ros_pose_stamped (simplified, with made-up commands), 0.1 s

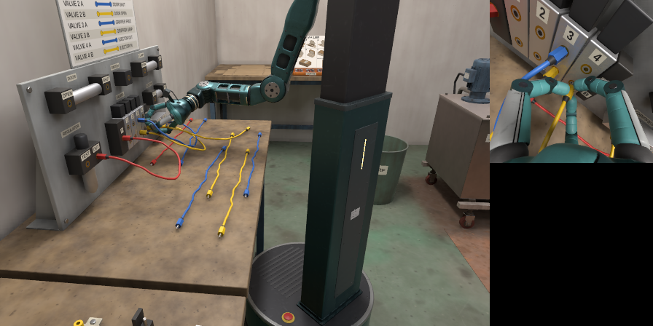R 413 423 919, 42 80 -42, 88 -48 -5, 13, tips 0 -12 135, 11 7 145, -17 10 138. Base. Camera -689 864 1290, 71 -56 -42, -62 -78 -2
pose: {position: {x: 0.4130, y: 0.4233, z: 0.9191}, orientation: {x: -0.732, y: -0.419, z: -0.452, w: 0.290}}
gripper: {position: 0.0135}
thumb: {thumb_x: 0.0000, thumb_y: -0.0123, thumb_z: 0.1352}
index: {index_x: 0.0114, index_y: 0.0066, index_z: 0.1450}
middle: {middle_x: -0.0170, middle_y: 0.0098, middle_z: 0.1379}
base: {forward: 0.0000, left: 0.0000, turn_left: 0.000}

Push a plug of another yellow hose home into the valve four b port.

pose: {position: {x: 0.4148, y: 0.4258, z: 0.9190}, orientation: {x: -0.733, y: -0.416, z: -0.454, w: 0.289}}
gripper: {position: 0.0000}
thumb: {thumb_x: 0.0000, thumb_y: -0.0079, thumb_z: 0.1327}
index: {index_x: 0.0112, index_y: 0.0063, index_z: 0.1446}
middle: {middle_x: -0.0109, middle_y: 0.0060, middle_z: 0.1344}
base: {forward: 0.0001, left: 0.0000, turn_left: 0.000}
